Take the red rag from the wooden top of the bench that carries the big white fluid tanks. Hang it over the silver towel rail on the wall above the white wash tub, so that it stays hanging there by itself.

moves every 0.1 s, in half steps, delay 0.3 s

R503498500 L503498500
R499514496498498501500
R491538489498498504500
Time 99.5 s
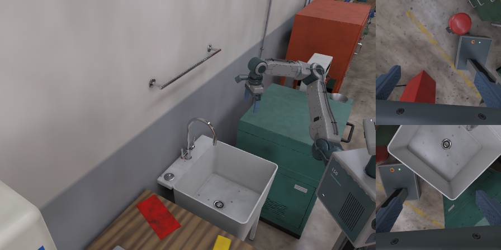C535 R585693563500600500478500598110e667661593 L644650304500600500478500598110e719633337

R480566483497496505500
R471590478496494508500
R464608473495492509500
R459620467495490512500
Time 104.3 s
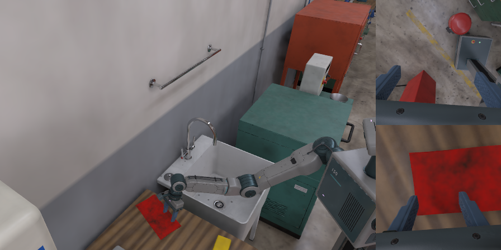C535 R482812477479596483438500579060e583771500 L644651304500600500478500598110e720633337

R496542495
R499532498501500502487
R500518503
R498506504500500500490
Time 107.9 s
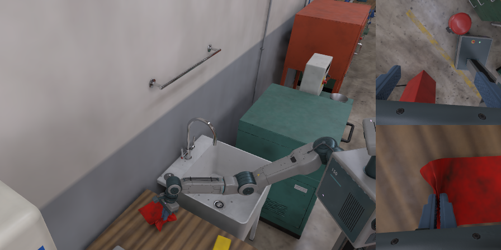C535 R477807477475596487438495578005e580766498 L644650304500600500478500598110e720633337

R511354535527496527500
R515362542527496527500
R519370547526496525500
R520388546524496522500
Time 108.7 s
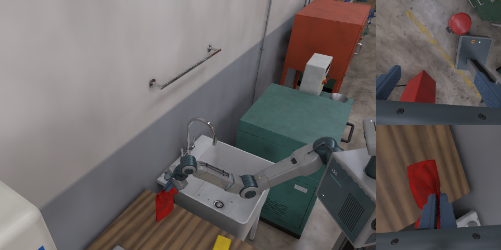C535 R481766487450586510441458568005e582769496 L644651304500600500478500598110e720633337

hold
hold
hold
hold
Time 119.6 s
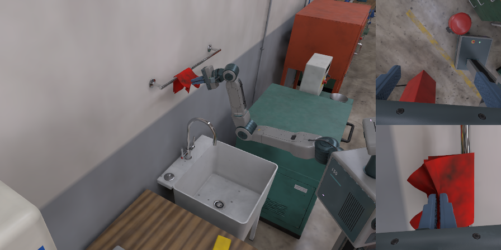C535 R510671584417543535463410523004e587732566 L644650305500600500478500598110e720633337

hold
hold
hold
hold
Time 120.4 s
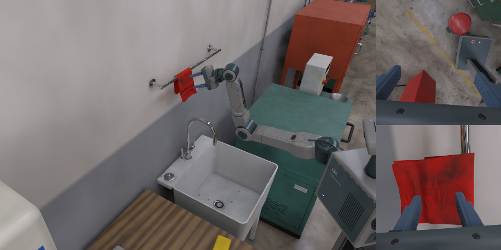C535 R510671584417543535463410523060e587732566 L644650305500600500478500598110e720633337

R590460448519500529500
R596456443519500531500
R592456444517500530500
R581462450515500527500
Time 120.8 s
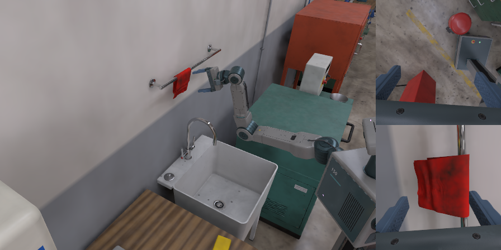C535 R518668579413533538472406517098e591736571 L644650305500600500478500598110e720633337

R560472463511500519500
R535482479
hold
L503498500
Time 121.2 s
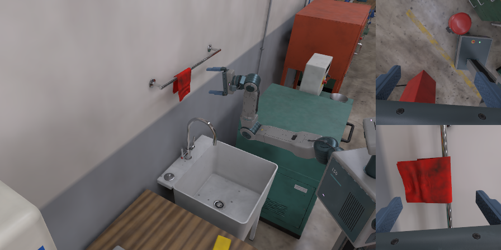C535 R531662571410516540487401509110e595738575 L644650305500600500478500598110e720633337

hold
hold
hold
hold
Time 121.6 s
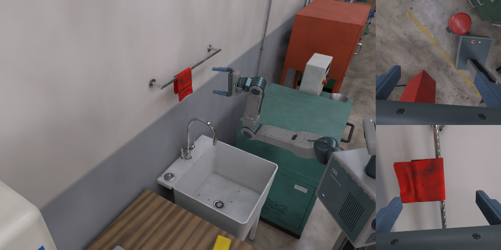C535 R535660568409510541491401506110e596738576 L644650304500600500478500598110e720633337

R504496499
hold
hold
hold
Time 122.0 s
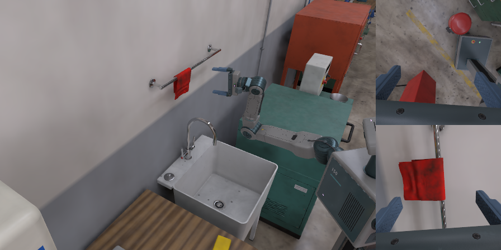C535 R535660568409510541491401506110e596738576 L644650304500600500478500598110e720633337

hold
hold
hold
hold
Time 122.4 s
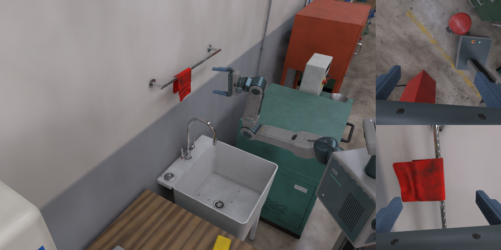C535 R535660568409511541491401506110e596738575 L644650304500600500478500598110e720633337

hold
hold
hold
hold
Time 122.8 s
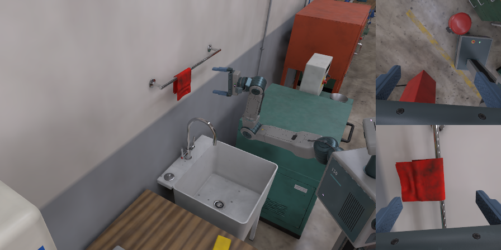C535 R535660568409511541491401506110e596738575 L644650304500600500478500598110e720633337

hold
hold
hold
hold
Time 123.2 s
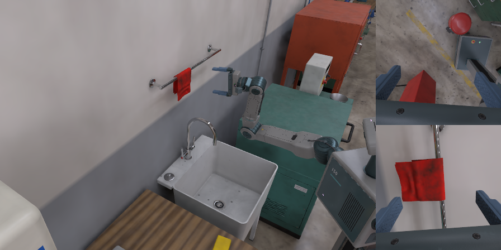C535 R535660568409511541491401506110e596738575 L644650304500600500478500598110e720633337

hold
hold
hold
hold
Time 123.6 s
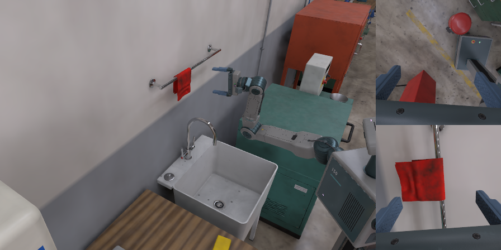C535 R535660568409511541491401506110e596738575 L644650304500600500478500598110e720633337

hold
hold
hold
hold
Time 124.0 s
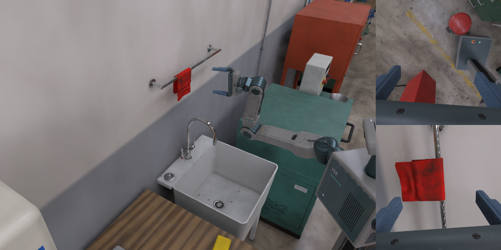C535 R535660568409511541491401506110e596738575 L644650304500600500478500598110e720633337

done
